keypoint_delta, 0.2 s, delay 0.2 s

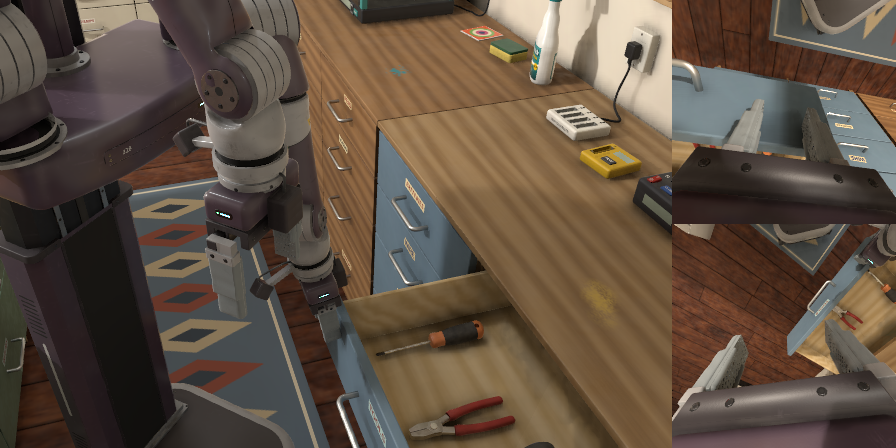R -81 456 531, 0 100 0, 47 0 88, 94. L -18 780 787, 16 99 6, -29 -1 96, 48. Camera 892, 0 59 81, 100 0 0

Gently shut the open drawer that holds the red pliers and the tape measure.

R500500501501499499501500499 L551506516532492513534492505
